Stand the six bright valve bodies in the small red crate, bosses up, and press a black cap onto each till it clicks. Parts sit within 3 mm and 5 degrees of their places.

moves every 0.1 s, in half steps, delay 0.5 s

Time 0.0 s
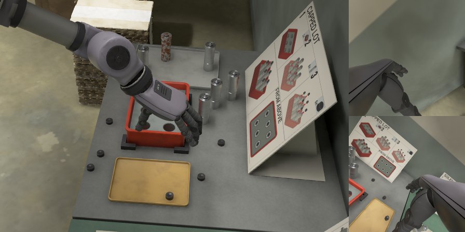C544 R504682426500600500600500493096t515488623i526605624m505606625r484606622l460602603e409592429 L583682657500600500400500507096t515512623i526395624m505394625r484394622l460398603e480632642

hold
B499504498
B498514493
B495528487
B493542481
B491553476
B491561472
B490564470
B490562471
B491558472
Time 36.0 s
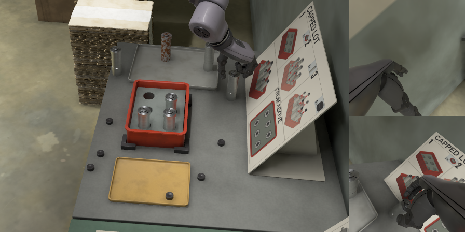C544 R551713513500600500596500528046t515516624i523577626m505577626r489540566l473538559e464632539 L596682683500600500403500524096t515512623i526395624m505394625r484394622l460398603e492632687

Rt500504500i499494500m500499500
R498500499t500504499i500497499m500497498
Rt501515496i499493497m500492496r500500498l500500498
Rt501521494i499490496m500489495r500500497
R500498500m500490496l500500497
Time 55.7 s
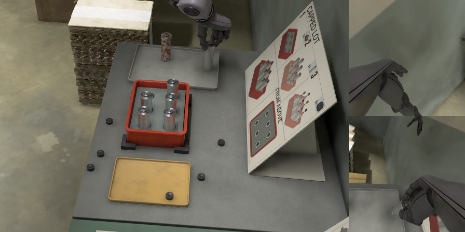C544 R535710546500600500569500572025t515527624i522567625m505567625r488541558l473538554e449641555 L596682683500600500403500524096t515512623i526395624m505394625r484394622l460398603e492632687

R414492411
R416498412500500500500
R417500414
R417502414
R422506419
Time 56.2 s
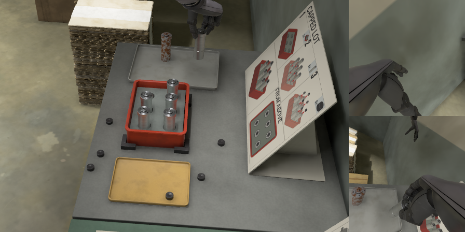C544 R525693535500600500570500572025t515527624i522567625m505567625r488542556l472539552e436643546 L596682683500600500403500524096t515512623i526395624m505394625r484394622l460398603e492631687

R429516426
R450526448
R473534471
R491526492
R499512497
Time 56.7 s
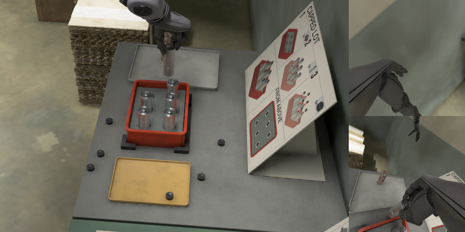C544 R500693511500600500569500572025t515527624i522566625m505567625r488542556l472539551e409632516 L596682683500600500403500524096t515512623i526395624m505394625r484394622l460398603e492631687

hold
hold
hold
hold
R500498500
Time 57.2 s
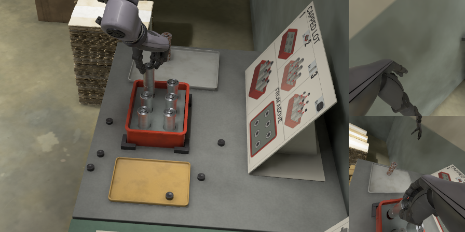C544 R491700502500600500570500572025t515527624i522566625m505567625r488542556l472539551e405628512 L596682683500600500403500524096t515512623i526395624m505394625r484394622l460398603e492632687

R501502498
R501504498
R501506498
R501508498
R500510500
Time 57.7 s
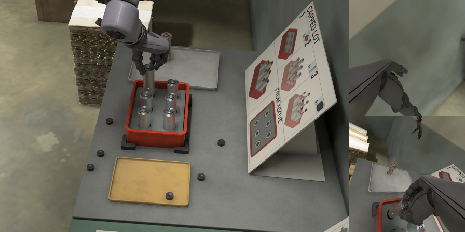C544 R491700502500600500570500572025t515527624i522566625m505567625r488542556l472539551e405628512 L596682683500600500403500524096t515512623i526395624m505394625r484394622l460398603e492632687

R500508500
R501508498
R501508498
R502508501
R500510500
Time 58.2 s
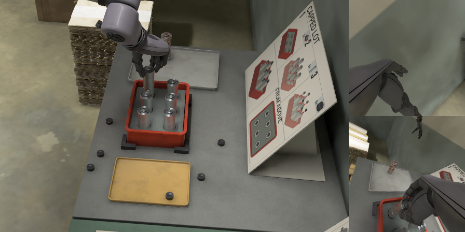C544 R491702502500600500570500572025t515527624i522566625m505567625r488542556l472539551e406629513 L596682683500600500403500524096t515512623i526395624m505394625r484394622l460398603e492632687

R500510500
R501508498
R501508498
R501508498
R500508500
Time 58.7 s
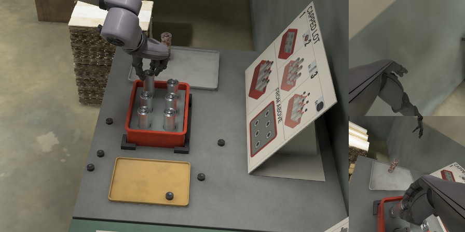C544 R491705502500600500570500572025t515527624i522566625m505567625r488542556l472539551e407631514 L596682683500600500403500524096t515512623i526395624m505394625r484394622l460398603e492632687

R502508501
R500510500
R501508498
R501508498t504528490i499485496r500501499l500501499
hold
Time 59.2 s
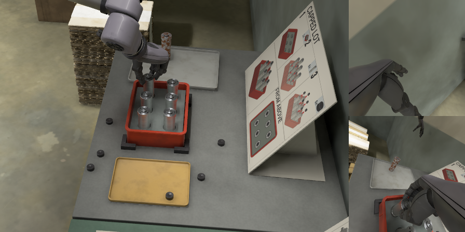C544 R491709502500600500569500572025t515527624i522566625m505567625r488542556l472539551e409632516 L596682683500600500403500524096t515512623i526395624m505394625r484394622l460398603e492632687

R500500500
hold
hold
R500502500500498500500t502517495i499491498m500491497
R501502498500496500500t500503500i500498500m500498500
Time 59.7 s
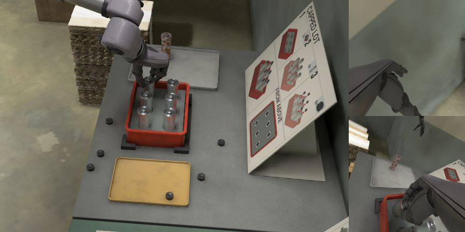C544 R491711502500600500569500572025t515527624i522566625m505567625r488542556l472540551e411633517 L596682683500600500403500524096t515512623i526395624m505394625r484394622l460398603e492632687

R500502500500496500500t500499500i500501500m500501500
R498498499500496500500
R498476499t500500499i500501500m500501500
R500452500500502500500t500500499i500501500m500501500
R501440498500504500500t500497500i500504500m500504500
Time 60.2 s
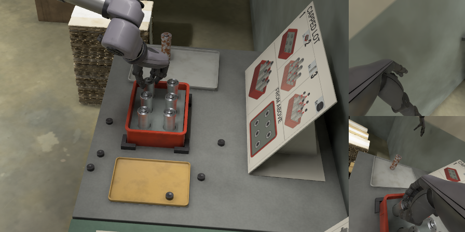C544 R491712501500600500569500572025t516527624i522567626m505567625r488543556l472540551e411633517 L596682683500600500403500524096t515512623i526395624m505394625r484394622l460398603e492632687

R500444500500504500500t500493500i501507499m500507499r500498504l500498503
R500464500t499491501i501508500m500509500r500499505l500499504
R499488502502502501500t499494500m500505500r500499505l500499505
R499500502r500499506l500499505
Rl500499504
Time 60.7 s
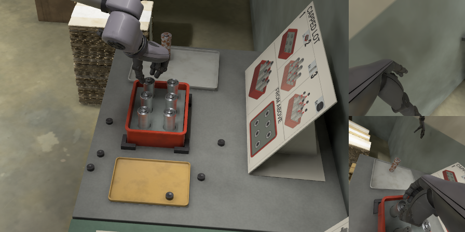C544 R491705501500600500568500573029t516525624i522569626m505569626r488543556l472540551e409631515 L596682683500600500403500524096t515512623i526395624m505394625r484394622l460398603e492632687

Rr500499504l500499503
Rl500499502
B502496502
B507485507
Rr500500501 B515470515
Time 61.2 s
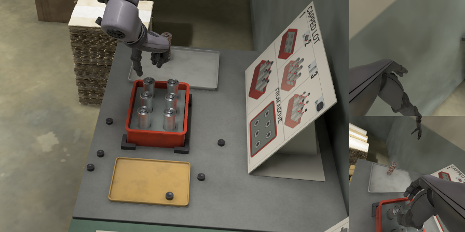C544 R491699502500600500570500572046t515516624i523577626m505577625r489541564l473538557e405628511 L596682683500600500403500524096t515512623i526395624m505394625r484394622l460398603e492632687

B521458521
B523454523
B520460520
R498502504500500500500 B514471514
B507487506
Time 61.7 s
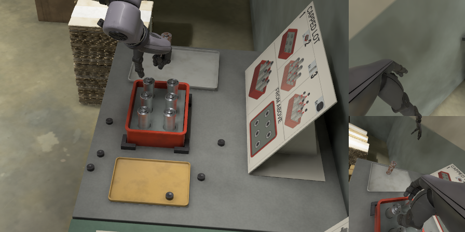C544 R493700499500600501569500573046t515516624i523577626m505577625r489540565l473537559e406628509 L596682682500600500403500523096t515512623i526395624m505394625r484394622l460398603e492632685

hold
B500501500
B500499501
R500498496 B501497502
B502496502
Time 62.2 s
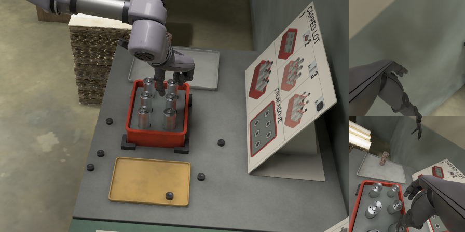C544 R506699481500600500564500577046t515516624i523577626m505577625r489540566l473537559e419628485 L596682670500600500401500517096t515512623i526395624m505394625r484394622l460398603e492632666

B502495502
B503494503
B503494503
B503493503
B504492504
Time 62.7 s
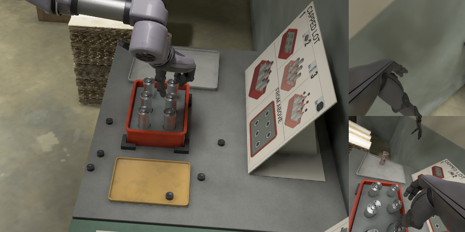C544 R506699482500600500563500577046t515516624i523577626m505577625r489540566l473537559e420628484 L596682671500600500401500516096t515512623i526395624m505394625r484394622l460398603e492632666

B504492504
B504491504
B504491504
B505490505
B505490505
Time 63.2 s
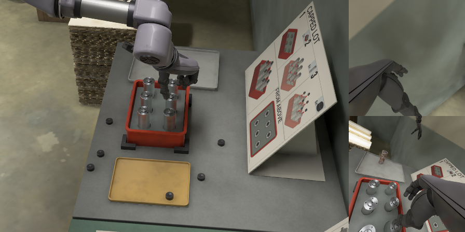C544 R508699479500600500563500578046t515516624i523577626m505577625r489540566l473537559e422628480 L596682669500600500401500515096t515512623i526395624m505394625r484394622l460398603e493632663

B505490505
B505490505
B505490505
B505490505
B505490505
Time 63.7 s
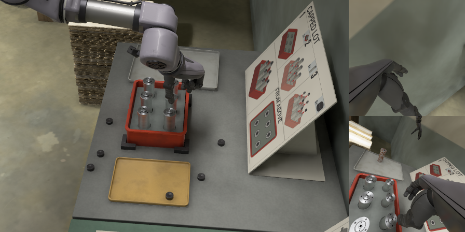C544 R512699475500600500561500579046t515516624i523577626m505577625r489540566l473537559e425628476 L597682667500600500401500514096t515512623i526395624m505394625r484394622l460398603e493632660

B505490505
B504490505
B504491505
R500500500 B504491505
B505491504
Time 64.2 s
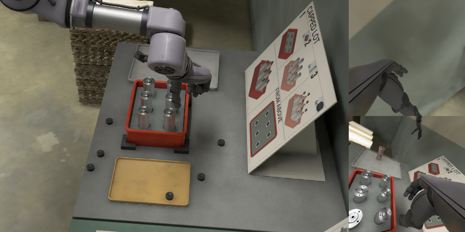C544 R515699471500600500560500580046t515516624i523577626m505577625r489540566l473537559e428628471 L597682664500600500401500512096t515512623i526395624m505394625r484394622l460398603e493632656

B504492504
B504493503
B503493503
B503494503
B503494503
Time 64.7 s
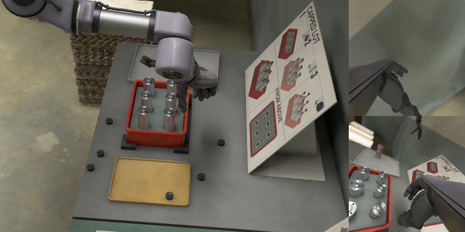C544 R519699467500600500558500581046t515516624i523577626m505577625r489540566l473537559e433628464 L597682662500600500401500510096t515512623i526395624m505394625r484394622l460398603e494632651

B502495503
B502496502
hold
B501498501
hold
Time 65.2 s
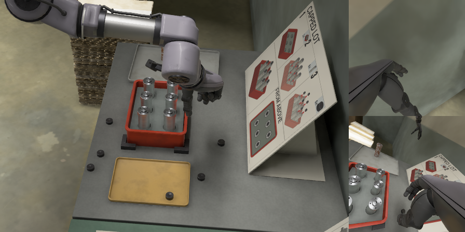C544 R522699464500600500558500582046t515516624i523577626m505577625r489540566l473537559e435628461 L597682660500600500400500509096t515512623i526395624m505394625r484394622l460398603e494632648

hold
hold
hold
hold
hold
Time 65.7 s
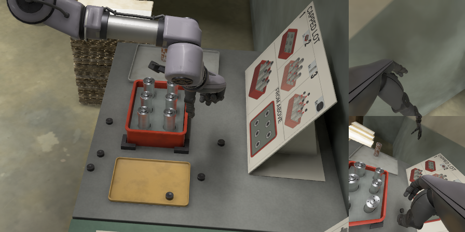C544 R523699464500600500557500582046t515516624i523577626m505577625r489540566l473537559e436628459 L597682660500600500400500509096t515512623i526395624m505394625r484394622l460398603e494632647

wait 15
Rt500497501i500503501m500497499
Rt500489501i501512501m500483489
Rt500480501i502518501m500469470
Rt500478499i502523498m500471460
Rt501482497m500486465
Rm500496478
hold
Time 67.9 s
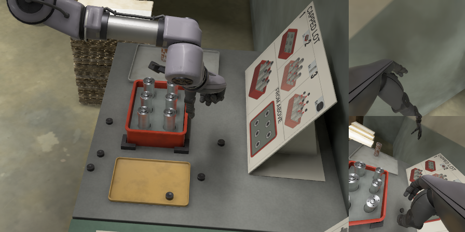C544 R523699463500600500557500582048t515515625i523579626m505575625r489540566l473537559e436628459 L597682659500600500400500508096t515512623i526395624m505394625r484394622l460398603e494632646

Rm500499495
hold
hold
hold
hold
